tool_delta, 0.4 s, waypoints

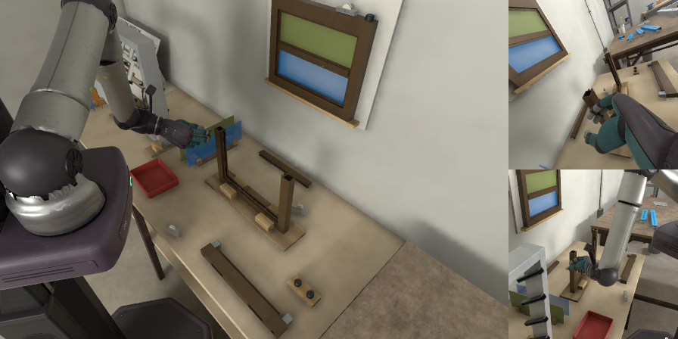R -162 636 867, 65 46 61, 68 1 -74, 19, tips 15 31 123, 23 65 125, 6 65 125, -10 40 65, -22 39 59. Camera 845, 0 68 73, 100 0 0

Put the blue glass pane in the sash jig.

R518436573499440500507t500495502i500501500m500502500r500500501l500500501
